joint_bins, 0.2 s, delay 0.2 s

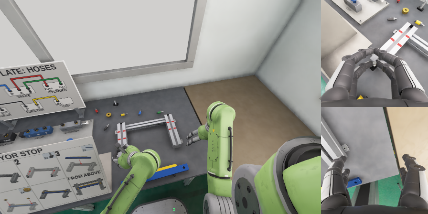R joints 19 -38 64 93 110 160 -160, 358 -287 78, 2 1 -100, -32 -95 -2, 126, tips 18 -74 147, 18 74 147, -18 74 147, -18 -74 147. L joints -48 -36 46 98 85 132 -60, 385 123 73, 50 49 -71, 70 -71 0, 0, tips 18 4 146, 18 -9 146, -18 -11 146, -18 11 146. Torso joints 721. Base. Camera 106 -16 742, 61 -13 -78, -20 -98 0

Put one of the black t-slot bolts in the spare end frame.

128 128 128 128 128 128 128 255 128 128 128 128 128 128 128 128 128 128 128 128 139 140 125 120 136 117 127 0 128 128 128 128 128 128 128 128 128 128 128 128 128 128 128 128
